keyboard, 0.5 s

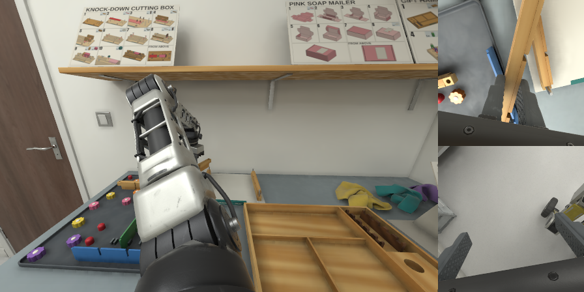R 279 196 -337, -26 88 -39, -84 0 55, 110. L -125 312 628, 0 100 6, 83 3 -55, 17. Base. Head 80 18. Camera 448, 0 31 95, 100 0 0

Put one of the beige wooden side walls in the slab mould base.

L> d47 r2 w7 i1 e17 j1 x6
